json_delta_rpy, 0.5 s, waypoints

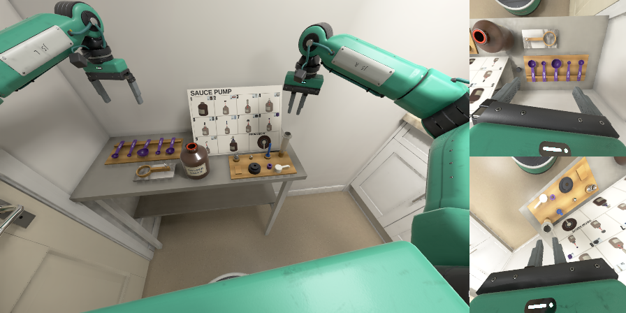R 609 -322 254, 0 0 -100, 50 86 0, 20. L 720 276 293, 0 0 -100, 26 97 0, 110. Camera 136 -15 548, 68 -12 -72, -18 -98 0

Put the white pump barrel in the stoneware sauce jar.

{"right": {"position": {"x": 0.1, "y": -4.6, "z": -107.0}, "rotation": {"roll": 0.0, "pitch": -0.1, "yaw": 0.0}, "grip": 0.38}, "left": {"position": {"x": 0.1, "y": -0.2, "z": 0.0}}}
